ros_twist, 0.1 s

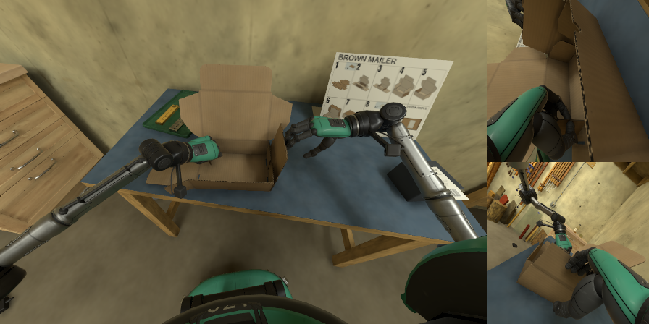R 443 -231 928, 10 50 -86, 16 84 52, 63, tips 15 8 124, 21 86 125, 4 85 125, -13 86 121, -28 88 109. L 531 37 831, 54 -2 -84, -17 98 -14, 0, tips 19 -33 109, 20 -47 108, 6 -47 61, -10 -43 56, -22 -42 50. Base. Head -9 43. Camera 138 -12 1277, 62 -11 -77, -15 -99 2

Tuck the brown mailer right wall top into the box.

right_twist: {linear: {x: 0.024, y: 0.127, z: -0.010}, angular: {x: 0.00, y: 0.00, z: 0.00}}
right_gripper: {position: 0.063}
right_thumb: {thumb_x: 0.000, thumb_y: 0.000, thumb_z: 0.000}
right_index: {index_x: 0.000, index_y: 0.000, index_z: 0.000}
right_middle: {middle_x: 0.000, middle_y: 0.000, middle_z: 0.000}
right_ring: {ring_x: 0.000, ring_y: 0.000, ring_z: 0.000}
right_little: {little_x: 0.000, little_y: 0.000, little_z: 0.000}
left_twist: {linear: {x: 0.000, y: 0.000, z: 0.000}, angular: {x: 0.00, y: 0.00, z: 0.00}}
left_gripper: {position: 0.000}
left_thumb: {thumb_x: 0.000, thumb_y: 0.000, thumb_z: 0.000}
left_index: {index_x: 0.000, index_y: 0.000, index_z: 0.000}
left_middle: {middle_x: 0.000, middle_y: 0.000, middle_z: 0.000}
left_ring: {ring_x: 0.000, ring_y: 0.000, ring_z: 0.000}
left_little: {little_x: 0.000, little_y: 0.000, little_z: 0.000}
cmd_vel: {linear: {x: 0.000, y: 0.000}, angular: {z: 0.00}}
head: {pan: 0.00, tilt: 0.00}
